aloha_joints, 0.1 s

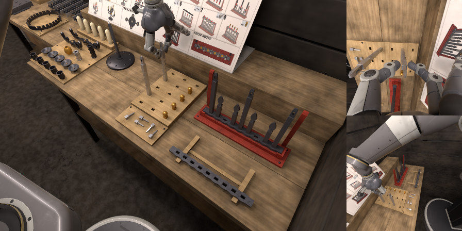R joints -19 52 -19 69 -3 69 -9, 755 91 181, 5 -1 -100, 98 -19 5, 18, tips 0 -22 175, 30 124 157, 0 19 178, -30 125 157. Torso joints 835. Base. Camera 170 -303 668, 52 33 -79, 47 -88 -6
[-0.324, 0.909, -0.333, 1.197, -0.046, 1.209, -0.164, 0.12, 0.000, -0.022, 0.175, 0.030, 0.124, 0.157, 0.000, 0.019, 0.178, -0.030, 0.125, 0.157, 0.835, 0.000, 0.000, 0.000]

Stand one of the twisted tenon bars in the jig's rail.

[-0.324, 0.909, -0.333, 1.201, -0.044, 1.203, -0.163, 0.07, 0.000, -0.018, 0.175, 0.030, 0.124, 0.158, 0.000, 0.014, 0.178, -0.030, 0.124, 0.158, 0.835, 0.000, 0.000, 0.000]
